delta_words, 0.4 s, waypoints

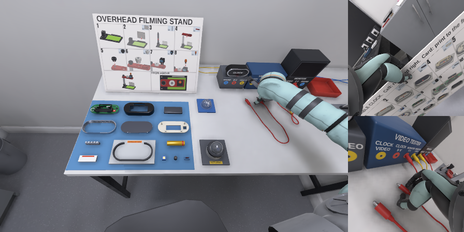R 419 522 458, -6 99 14, 91 0 41, 11, tips 14 23 90, 14 56 92, 5 37 62. L -563 554 -430, 1 100 0, 97 -1 24, 0, tips 13 -38 104, 17 -48 105, 3 -47 105. Base. Head -14 46. Camera 1322, 3 82 58, 100 -4 0

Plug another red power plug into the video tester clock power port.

R right 1 down 3 away 1 tipaway 0 open 1t500500500i500499500m500500500 L up 1 tipaway 0t504475487i500517491m501509495 B500500500
